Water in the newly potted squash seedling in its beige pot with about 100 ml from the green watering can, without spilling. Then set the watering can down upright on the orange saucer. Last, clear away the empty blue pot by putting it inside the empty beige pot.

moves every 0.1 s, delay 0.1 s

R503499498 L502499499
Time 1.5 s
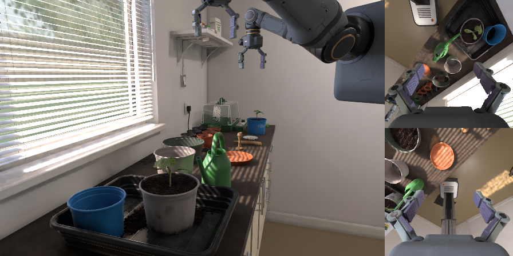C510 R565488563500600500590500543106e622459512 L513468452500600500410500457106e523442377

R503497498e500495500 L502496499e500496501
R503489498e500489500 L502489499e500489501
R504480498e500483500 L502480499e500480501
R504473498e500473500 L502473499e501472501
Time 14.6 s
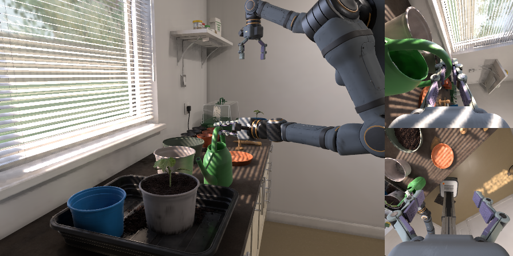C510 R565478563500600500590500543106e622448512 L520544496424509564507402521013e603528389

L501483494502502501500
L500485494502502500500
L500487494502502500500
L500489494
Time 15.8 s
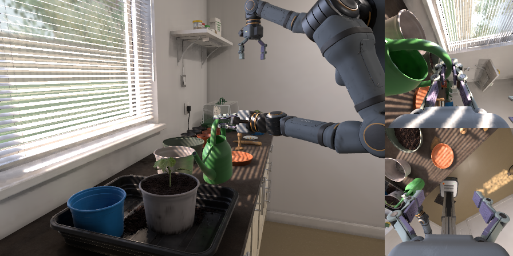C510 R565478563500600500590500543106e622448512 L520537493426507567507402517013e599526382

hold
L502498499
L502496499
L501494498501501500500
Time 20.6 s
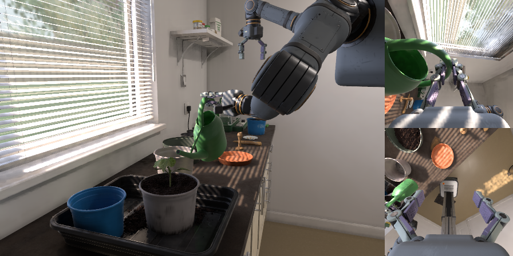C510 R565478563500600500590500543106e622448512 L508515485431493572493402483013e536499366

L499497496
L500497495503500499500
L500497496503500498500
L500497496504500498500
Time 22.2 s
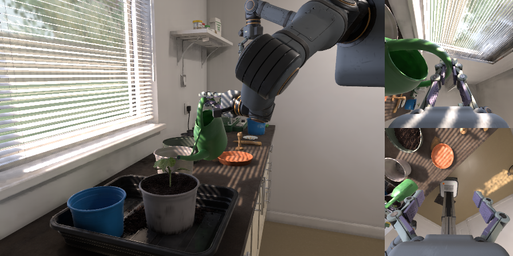C510 R565478563500600500590500543106e622448512 L506515483430491571489404476013e529492368

hold
L501497498
hold
L500497498502500500500
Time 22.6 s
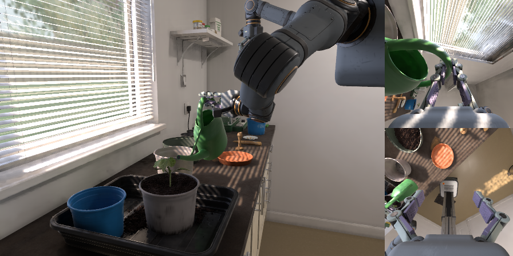C510 R565478563500600500590500543106e622448512 L506515483430490571488404476013e528490369

L499497497502499500500
L498496497
L499496497502498500500
L498496497
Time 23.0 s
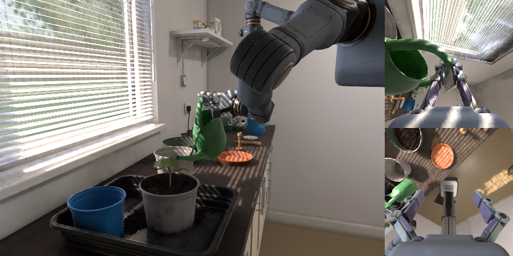C510 R565478563500600500590500543106e622448512 L505515482430490571489404475013e527490369

L498496497503498500500
L498496497e491493506
L498496497502499500500e492494505
L499496497502499500500e489490507
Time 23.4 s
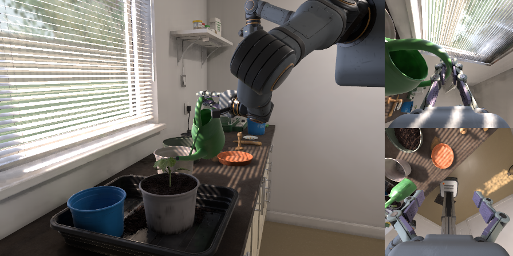C510 R565478563500600500590500543106e622448512 L504514482429488569489404473013e527490369

L499496498e493494505
Le497498503
hold
L502497498
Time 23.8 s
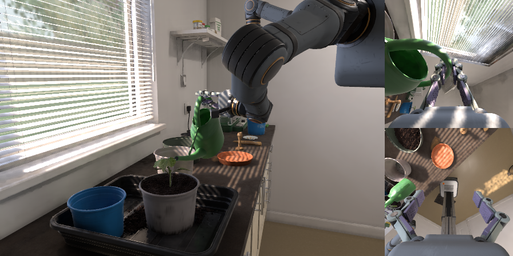C510 R565478563500600500590500543106e622448512 L503514481428488569489405472013e524487371

hold
hold
hold
hold
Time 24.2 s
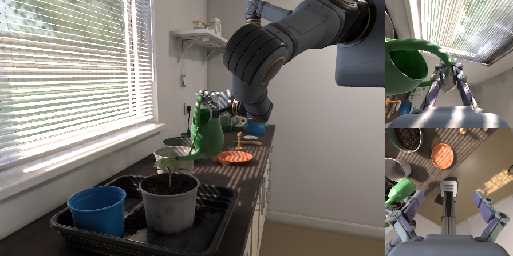C510 R565478563500600500590500543106e622448512 L503514481428488569489405472013e524487371

hold
hold
L502496498
hold
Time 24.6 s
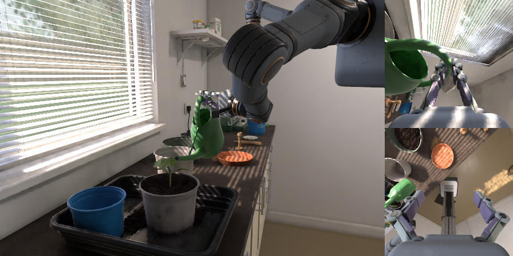C510 R565478563500600500590500543106e622448512 L503514481428488569489405472013e524487371

hold
hold
hold
L502497499
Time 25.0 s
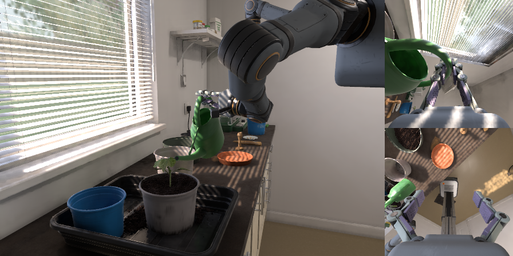C510 R565478563500600500590500543106e622448512 L503514481428488569489405472013e522485372

hold
hold
hold
hold
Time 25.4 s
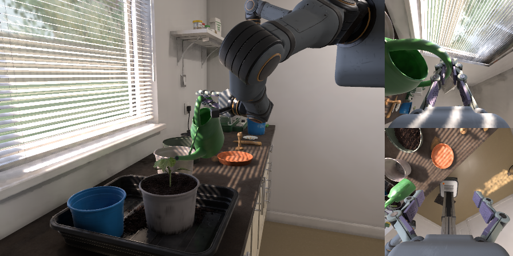C510 R565478563500600500590500543106e622448512 L503513481428488569489405472013e523485372

hold
hold
hold
hold
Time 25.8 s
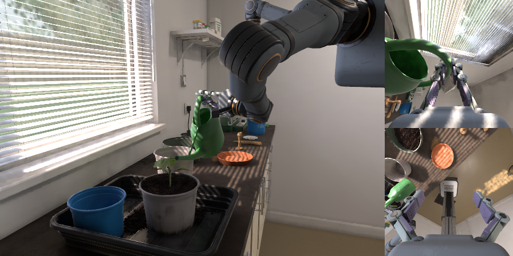C510 R565478563500600500590500543106e622448512 L503514481428488569489405472013e523486372

hold
hold
hold
hold
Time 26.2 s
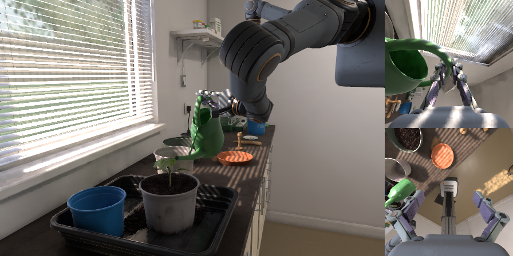C510 R565478563500600500590500543106e622448512 L503514481428488569489405472013e523486372

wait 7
L501497499501499499500
hold
L500496500502499499500
hold
L500496500502499499500
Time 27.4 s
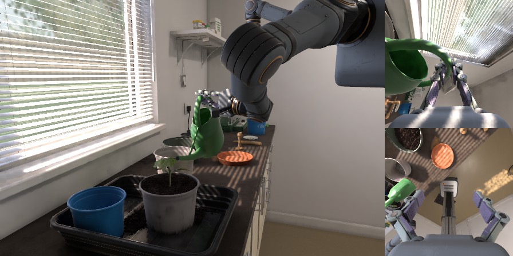C510 R565478563500600500590500543106e622448512 L503513481428488568488405471013e524487371

L501497500502499499500
L500497500
L501497500502499499500
hold
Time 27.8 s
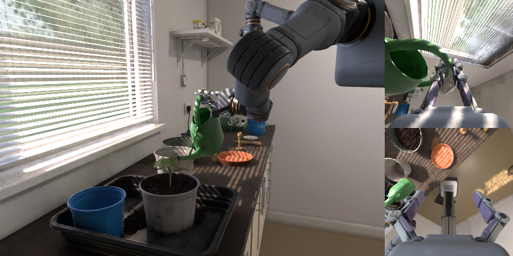C510 R565478563500600500590500543106e622448512 L503513482427488567488405470013e527490370

hold
hold
hold
hold
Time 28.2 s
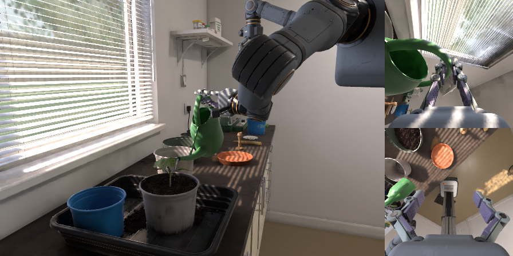C510 R565478563500600500590500543106e622448512 L503513482426488566487406469013e528492369

hold
hold
hold
hold
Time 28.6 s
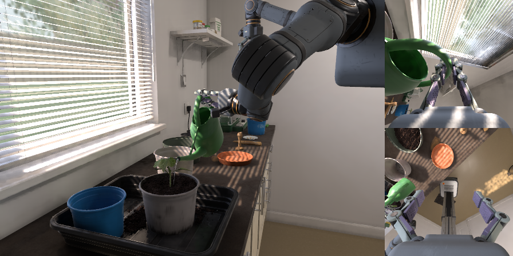C510 R565478563500600500590500543106e622448512 L503513482426488566487406469013e528492369

hold
hold
hold
hold
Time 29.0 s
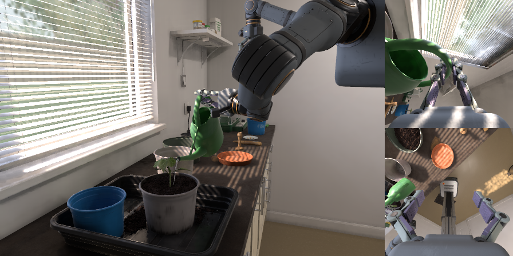C510 R565478563500600500590500543106e622448512 L503513482426488566487406469013e528492369

hold
hold
hold
hold
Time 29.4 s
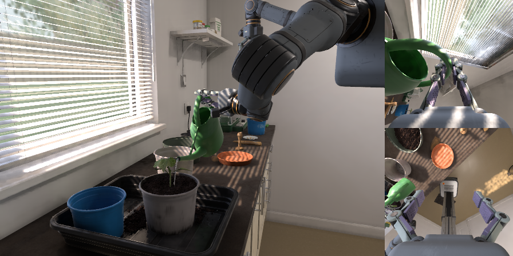C510 R565478563500600500590500543106e622448512 L503513482426488566487406469013e528492369

hold
hold
hold
hold
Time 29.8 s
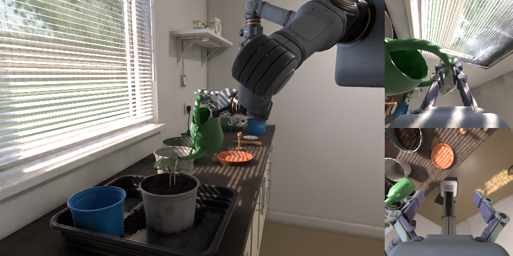C510 R565478563500600500590500543106e622448512 L503513482426488566487406469013e528492369

hold
hold
hold
hold
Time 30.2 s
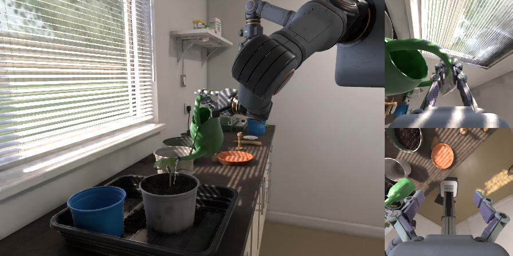C510 R565478563500600500590500543106e622448512 L503513482426488566487406469013e528492369

hold
hold
hold
hold
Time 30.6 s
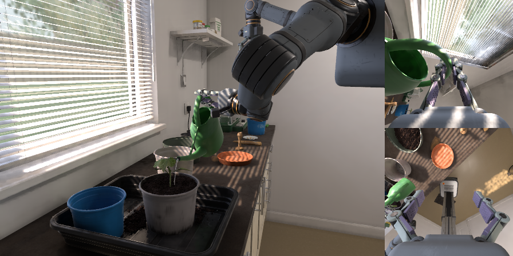C510 R565478563500600500590500543106e622448512 L503513482426488566487406469013e528492369

hold
hold
hold
hold
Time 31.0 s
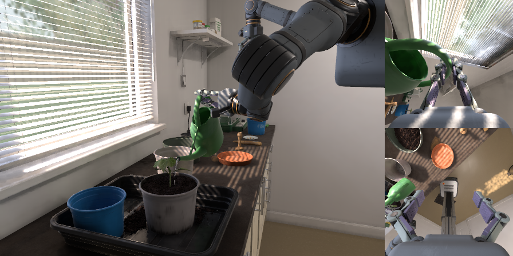C510 R565478563500600500590500543106e622448512 L503513482426488566487406469013e528492369

hold
hold
hold
hold
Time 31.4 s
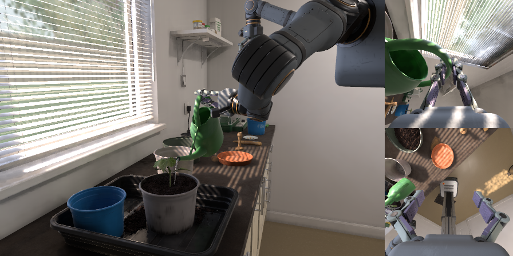C510 R565478563500600500590500543106e622448512 L503513482426488566487406469013e528492369

hold
hold
hold
hold
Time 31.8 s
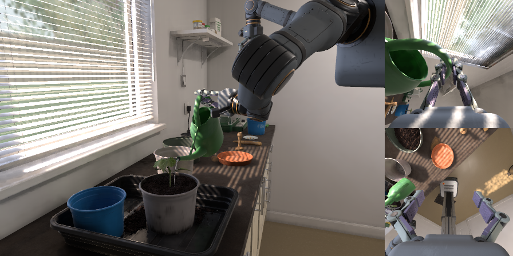C510 R565478563500600500590500543106e622448512 L503513482426488566487406469013e528492369

hold
hold
hold
hold
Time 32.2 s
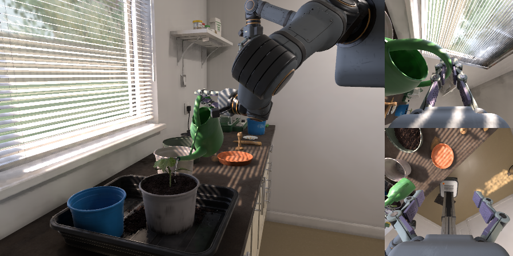C510 R565478563500600500590500543106e622448512 L503513482426488566487406469013e528492369

hold
hold
hold
hold
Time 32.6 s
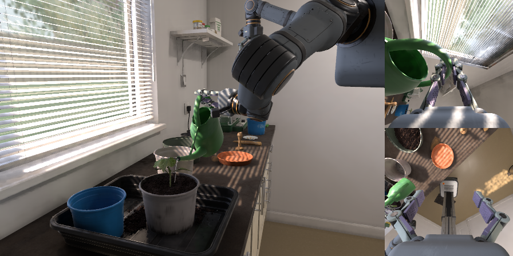C510 R565478563500600500590500543106e622448512 L503513482426488566487406469013e528492369

hold
hold
hold
hold
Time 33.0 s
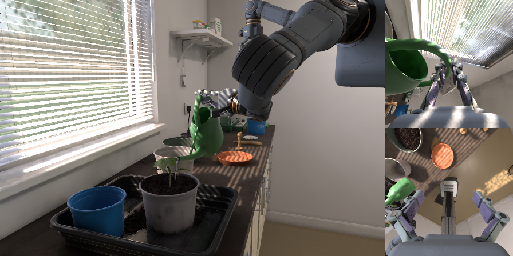C510 R565478563500600500590500543106e622448512 L503513482426488566487406469013e528492369

hold
hold
hold
hold
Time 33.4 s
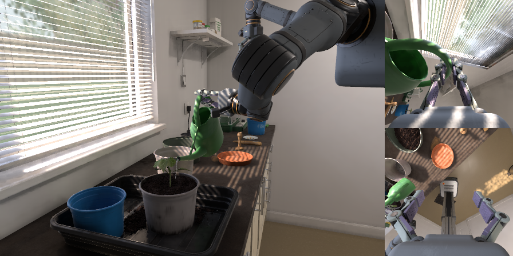C510 R565478563500600500590500543106e622448512 L503513482426488566487406469013e528492369

hold
hold
hold
hold
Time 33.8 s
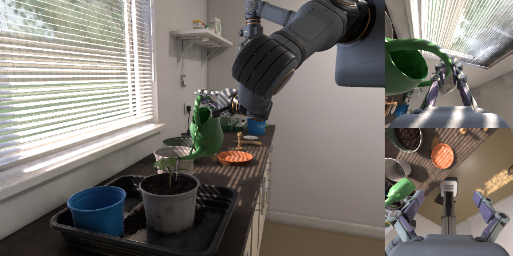C510 R565478563500600500590500543106e622448512 L503513482426488566487406469013e528492369

hold
hold
hold
hold
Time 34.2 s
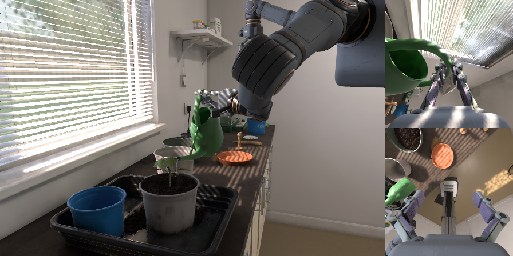C510 R565478563500600500590500543106e622448512 L503513482426488566487406469013e528492369

hold
hold
hold
hold
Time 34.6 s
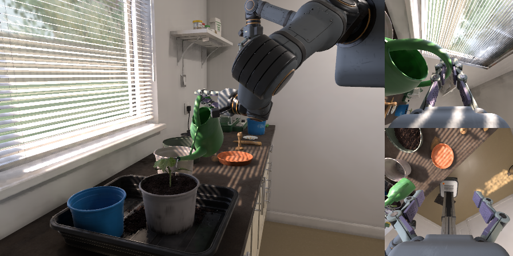C510 R565478563500600500590500543106e622448512 L503513482426488566487406469013e528492369

hold
hold
hold
hold
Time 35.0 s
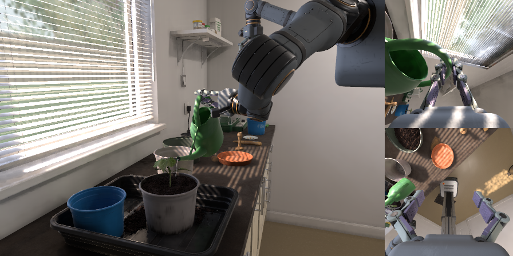C510 R565478563500600500590500543106e622448512 L503513482426488566487406469013e528492369

hold
hold
hold
hold
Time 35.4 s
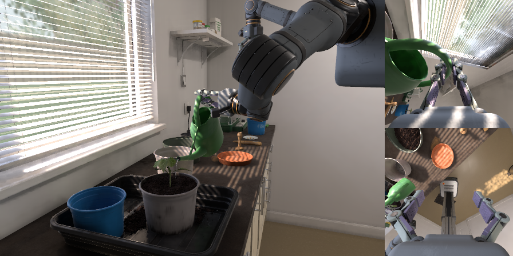C510 R565478563500600500590500543106e622448512 L503513482426488566487406469013e528492369

hold
hold
hold
hold
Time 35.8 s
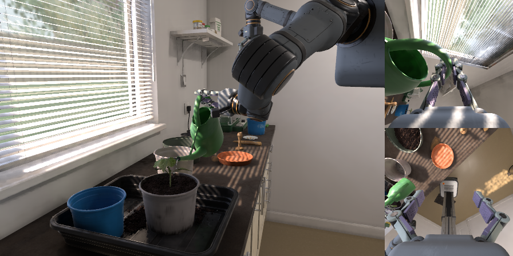C510 R565478563500600500590500543106e622448512 L503513482426488566487406469013e528492369

hold
hold
hold
hold
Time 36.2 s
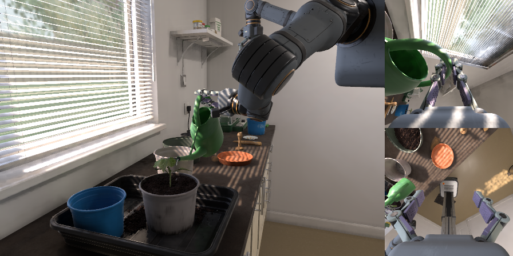C510 R565478563500600500590500543106e622448512 L503513482426488566487406469013e528492369

hold
hold
hold
hold
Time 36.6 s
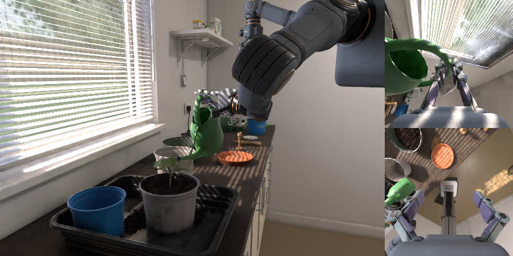C510 R565478563500600500590500543106e622448512 L503513482426488566487406469013e528492369

hold
hold
hold
hold
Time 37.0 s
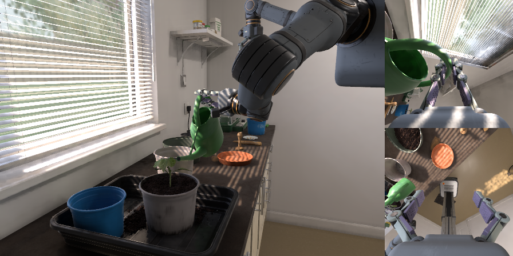C510 R565478563500600500590500543106e622448512 L503513482426488566487406469013e528492369

hold
hold
hold
hold
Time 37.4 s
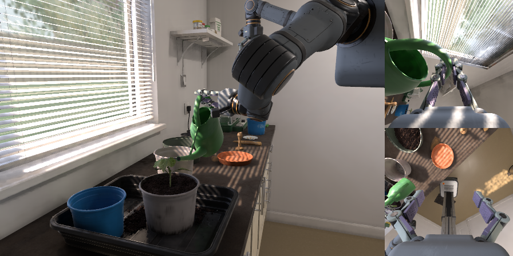C510 R565478563500600500590500543106e622448512 L503513482426488566487406469013e528492369

hold
hold
hold
hold
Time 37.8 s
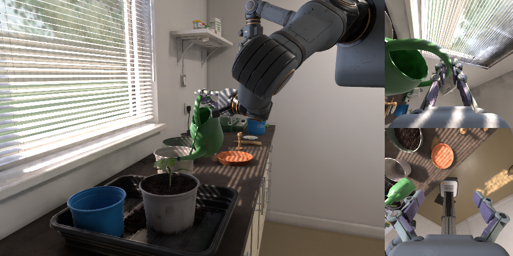C510 R565478563500600500590500543106e622448512 L503513482426488566487406469013e528492369

hold
hold
hold
hold
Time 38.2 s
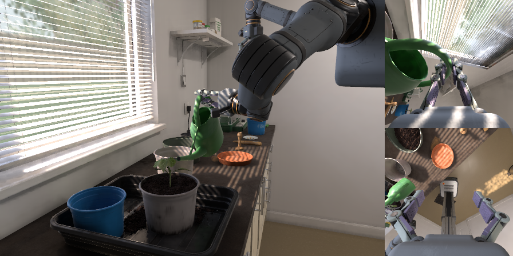C510 R565478563500600500590500543106e622448512 L503513482426488566487406469013e528492369

hold
hold
hold
hold
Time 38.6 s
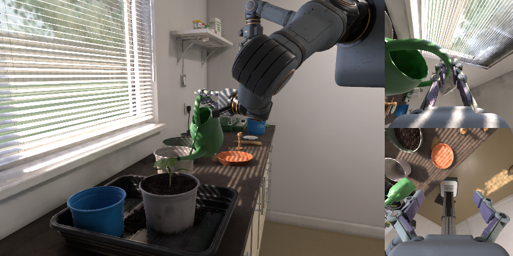C510 R565478563500600500590500543106e622448512 L503513482426488566487406469013e528492369

hold
hold
hold
hold
